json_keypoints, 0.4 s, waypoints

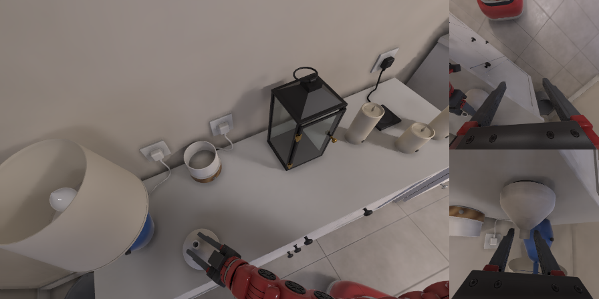R 820 -43 87, 87 -16 -47, 18 98 0, 42. L 688 185 164, 0 0 -100, 0 100 0, 80. Camera 637 -18 736, 30 -45 -84, -92 -38 -12
{"right": {"points": [715.8, -24.5, 143.1, 814.5, -73.8, 86.7, 825.5, -12.8, 86.7]}, "left": {"points": [688.3, 185.4, 284.5, 688.0, 235.4, 164.5, 688.1, 135.4, 164.5]}}

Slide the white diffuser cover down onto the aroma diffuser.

{"right": {"points": [717.1, -25.2, 143.5, 819.2, -53.9, 86.2, 822.9, -32.2, 86.2]}, "left": {"points": [687.9, 186.0, 284.0, 687.7, 236.1, 164.0, 687.7, 136.1, 164.0]}}
